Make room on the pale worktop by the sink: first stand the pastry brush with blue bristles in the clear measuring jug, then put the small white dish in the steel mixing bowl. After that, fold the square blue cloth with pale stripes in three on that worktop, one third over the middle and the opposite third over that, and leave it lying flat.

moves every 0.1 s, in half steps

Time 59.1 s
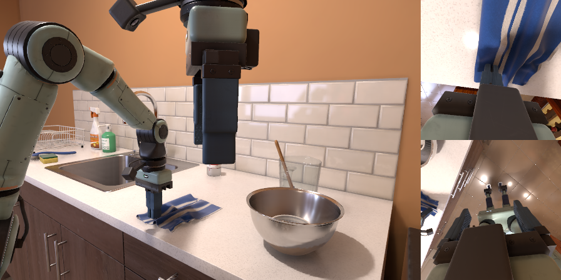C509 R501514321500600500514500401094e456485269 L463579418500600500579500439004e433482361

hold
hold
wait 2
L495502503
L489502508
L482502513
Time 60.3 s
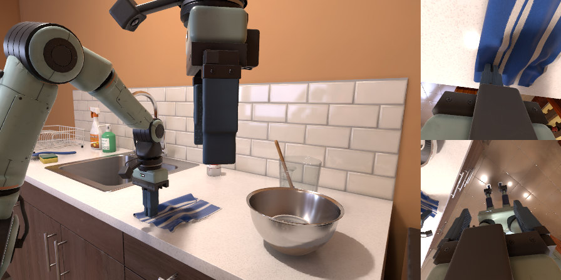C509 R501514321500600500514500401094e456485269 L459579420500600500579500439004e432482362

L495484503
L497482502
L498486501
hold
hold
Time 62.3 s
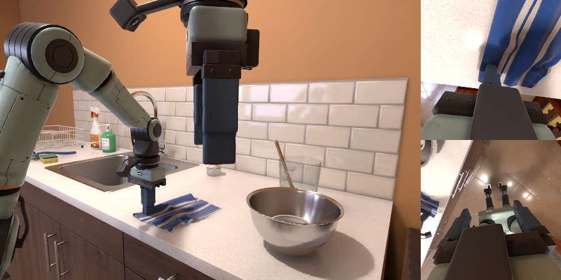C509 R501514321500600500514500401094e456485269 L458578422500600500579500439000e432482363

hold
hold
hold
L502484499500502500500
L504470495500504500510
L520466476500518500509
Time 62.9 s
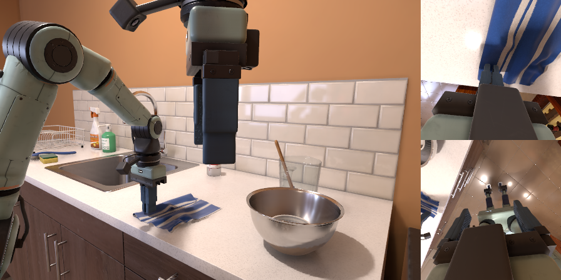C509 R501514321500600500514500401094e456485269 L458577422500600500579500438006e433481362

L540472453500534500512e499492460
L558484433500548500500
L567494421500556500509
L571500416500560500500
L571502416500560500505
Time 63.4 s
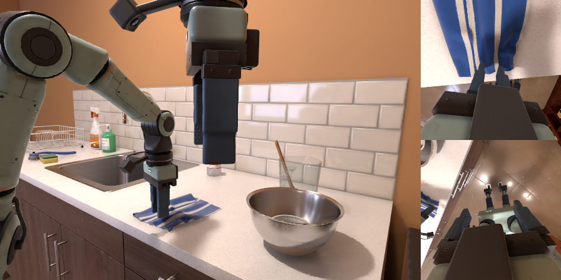C509 R501514321500600500514500401094e456485269 L470573408500600500554500416032e432480354

L562502428500552500500
L549500441500540500500
L531500464500526500500
hold
hold
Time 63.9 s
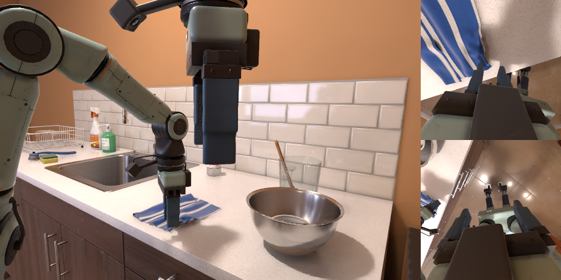C509 R501514321500600500514500401094e456485269 L477573399500600501534501406032e432480350

hold
hold
L500514500
L500528500
L500538500
L500536503499500498491
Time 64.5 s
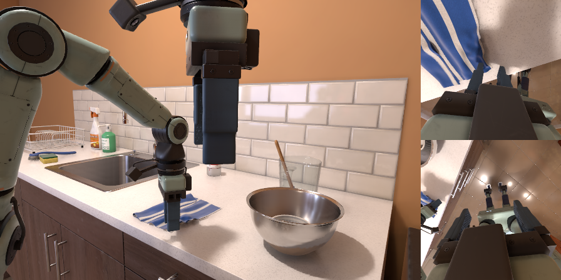C509 R501514321500600500514500401094e456485269 L477576399500600500533501406032e433480352

L499526506
L496514508500500500482
L495506511
L495506513500500500468
L494506516
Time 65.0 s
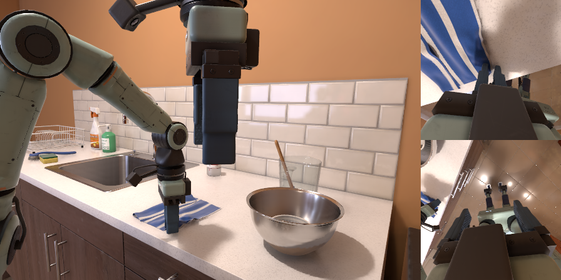C509 R501514321500600500514500401094e456485269 L477579401500600501533501406003e433480354

L495506513
hold
hold
hold
hold
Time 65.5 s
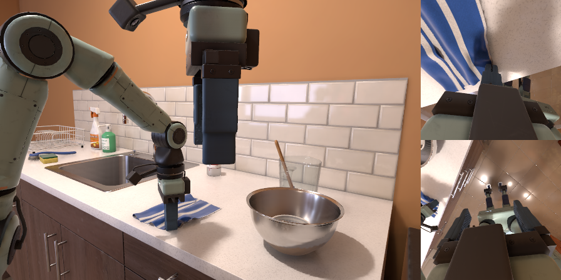C509 R501514321500600500514500401094e456485269 L476579402500600500533500406002e433481356

L496492508488500496500
L495480513475500493500
L493468522464500486500
L493464525457500484500
L492468527454500483500
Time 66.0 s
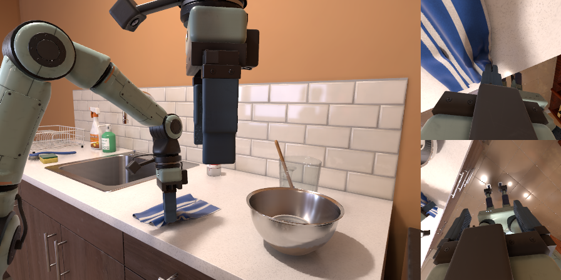C509 R501514321500600500514500401094e456485269 L475575405507598482532481407002e428481365

L489474530454500483500
L488482535453500484500
L485486537454500483500e428556628
L484494540454500483500e431570629
L483500541454500483500e442578616
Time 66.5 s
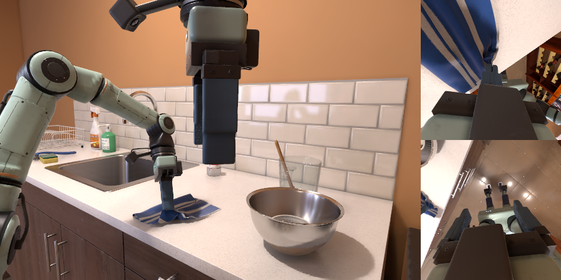C509 R501514321500600500514500401094e456485269 L473571412517586452528449419002e415489390

L482506544453498482500
L478510549454496483500
L475512552460492484500
L474514550466490487500
L481512535477492492500
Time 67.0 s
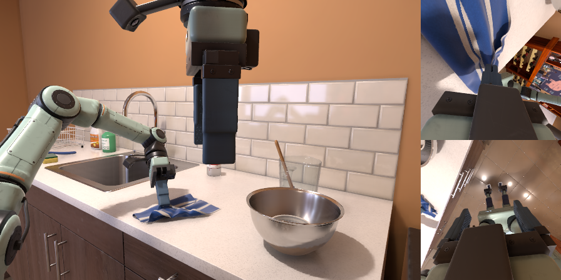C509 R501514321500600500514500401094e456485269 L469573422527567431525426437002e406506409

hold
hold
hold
hold
L488500504500488500500
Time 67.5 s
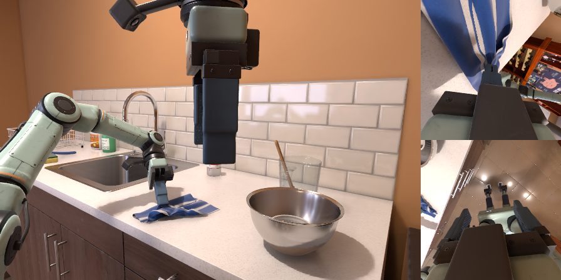C509 R501514321500600500514500401094e456485269 L468574423529565429525424440002e405510412

L477498506500476500500
L465498505500464500500
L458498503499458498500e468446451
L457498498499458498500
L461500496500462500500
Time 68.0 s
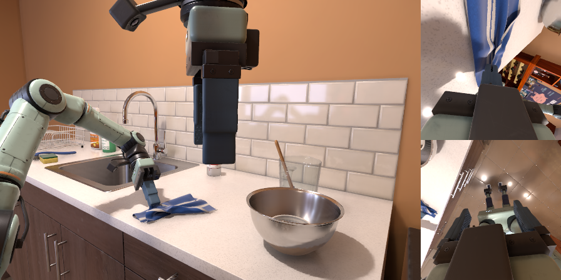C509 R501514321500600500514500401094e456485269 L461573424545564438538423448002e399503405

L473500497500472500500
hold
L494500499
hold
hold
hold
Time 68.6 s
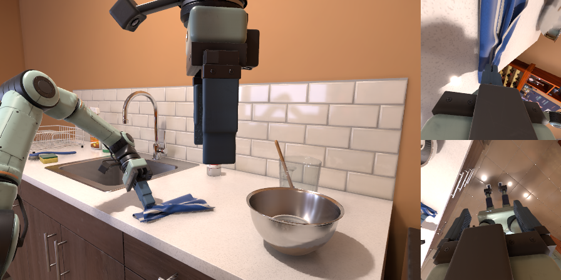C509 R501514321500600500514500401094e456485269 L458573423551564443543423452002e398498400

L492500499500492500500
L483500497500484500500
L474502494501474502500
L472504491501470502500
L472508488502468503500
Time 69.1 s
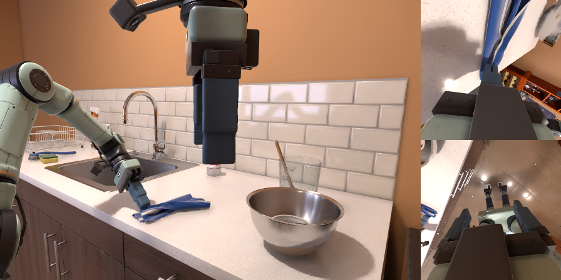C509 R501514321500600500514500401094e456485269 L455574423558565450549424457002e398494395

L478510486503472505500
L485510489503480505500
hold
hold
hold
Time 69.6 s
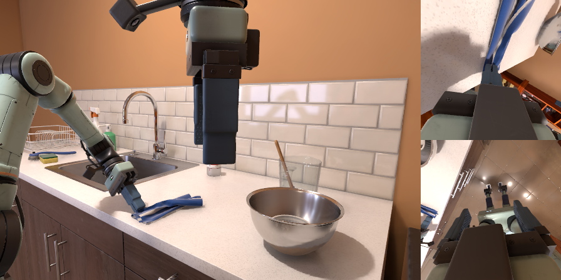C509 R501514321500600500514500401094e456485269 L452575421561567458555426462002e403489389

hold
hold
L497504500
L496508498500500500513
L498506497
L504498495500500500521
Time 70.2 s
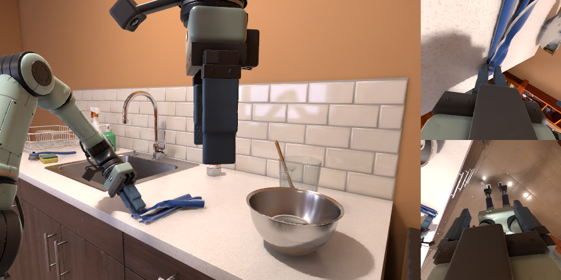C509 R501514321500600500514500401094e456485269 L452575420562566457554425462025e402489389

L508490494
L505494497
L495484503505502507500
L484474511510502515500
L472462519519504528500
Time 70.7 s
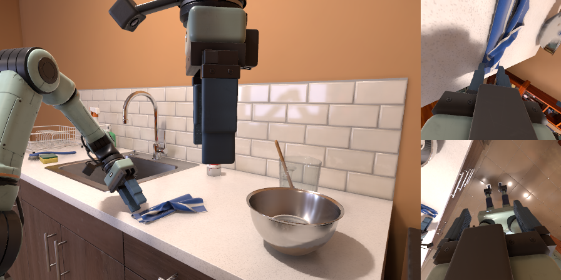C509 R501514321500600500514500401094e456485269 L452573421559569459556428460028e408487386

L470458523528506537500e653484430
L483456524534510545500
L504458524536516545500
L542468525537526542500
L577482529534536538500
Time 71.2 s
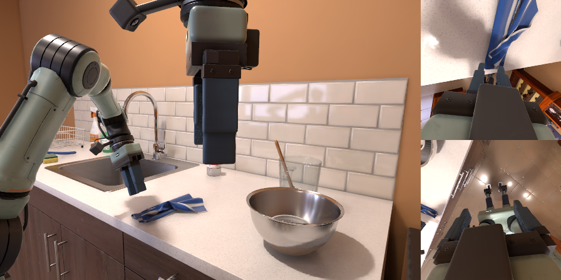C509 R501514321500600500514500401094e456485269 L451565426532591474569459440028e436486372

L603494536531544534500
L615500539531548530500
L619506541529550524500e570540500
L621512545528548519503e575550506
L622518546526548516500e578558511
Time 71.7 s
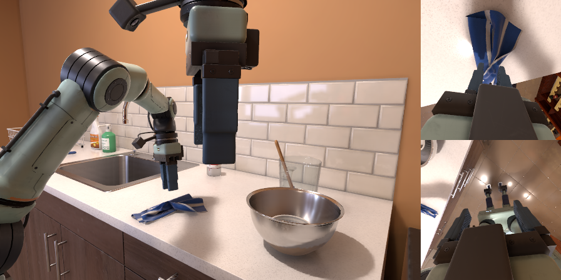C509 R501514321500600500514500401094e456485269 L474565433508599487550485415031e450492369

L618520547526546513500e572562513
L603518540522540511500
L581514532517532507500
L551508521511520505500
hold
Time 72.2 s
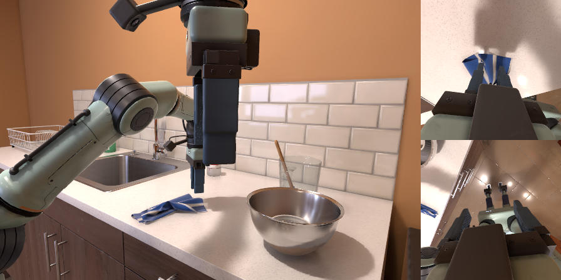C509 R501514321500600500514500401094e456485269 L491568440499600499529499404031e462503372

hold
hold
hold
L507504483502488499500
L516510467502476499500
L525518448502464499500
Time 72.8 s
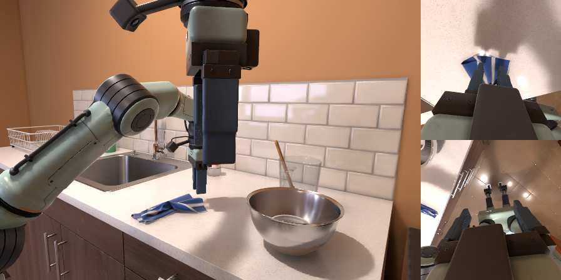C509 R501514321500600500514500401094e456485269 L492569439500600500532500405031e462503370

L529524441500458500500
L527536445500460500500
L521546454500466500500e527512459
L514552471500478500500
L507548485500488500492
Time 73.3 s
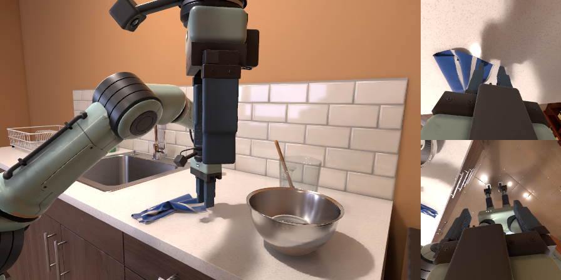C509 R501514321500600500514500401094e456485269 L497576428500600500555500416031e466504361

L500534497
L495518506500498500491
L492506510
L492506510498500501493
L489506512498500501493
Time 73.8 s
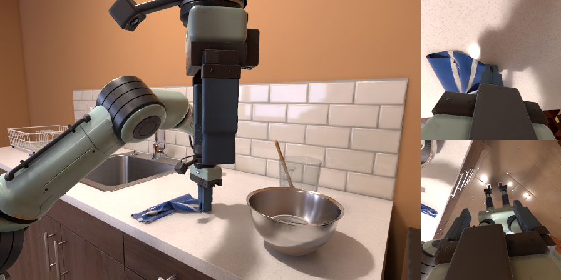C509 R501514321500600500514500401094e456485269 L497579429500600501556500417004e467505362

L490506514498500501495
hold
hold
hold
hold
L497490507498500497500
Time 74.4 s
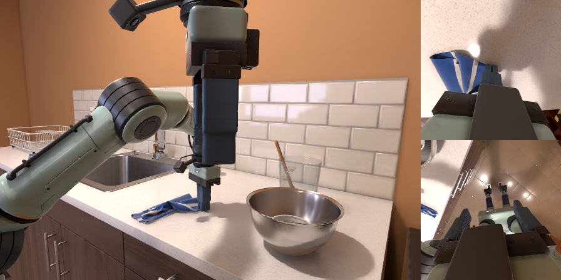C509 R501514321500600500514500401094e456485269 L496579430500600500557500418002e467505363

L498472511495500496500
L498456521490500492500
L501444529486500490500
L499446537481500487500
L498450543477498484500
